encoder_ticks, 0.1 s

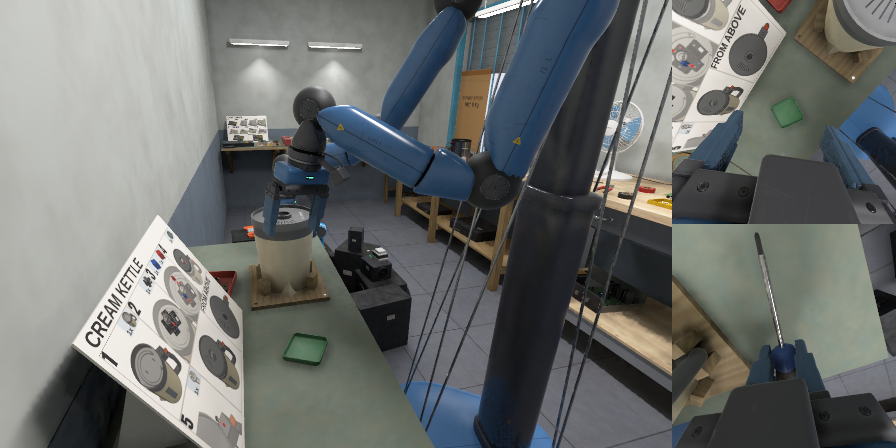R joints 21 23 53 4 -79 -12, 511 -368 66, -3 9 -100, -18 -98 -8, 27. L joints -18 8 109 -1 -104 -40, 493 81 262, 21 -6 -98, -83 -54 -14, 93. Torso joints 842. Base. Camera 480 738 507, -10 -93 -35, -99 11 1
2291,2305,2647,2094,1152,1911,27,1840,2136,3286,2041,862,1597,93,842,0,0,2048

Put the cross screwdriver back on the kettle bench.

2276,2311,2602,2062,1233,1892,0,1840,2136,3286,2041,862,1597,93,842,0,0,2048
